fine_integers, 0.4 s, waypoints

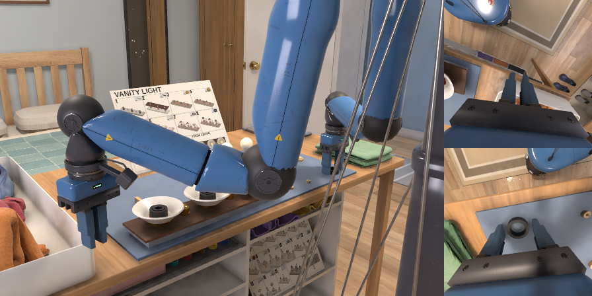R 293 -461 825, 0 0 -100, 21 98 0, 58. L 370 420 932, 0 0 -100, 0 100 0, 14. Base. Camera -226 811 1319, 58 -75 -31, -79 -61 0
29268,-46092,82454,-3302,-31212,73,5766,36970,42037,93187,-52,-31403,67,1436,0,0,0

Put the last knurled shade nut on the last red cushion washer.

29284,-46108,82469,-3305,-31222,86,2032,36978,42040,93181,-53,-31402,66,1436,11,12,3
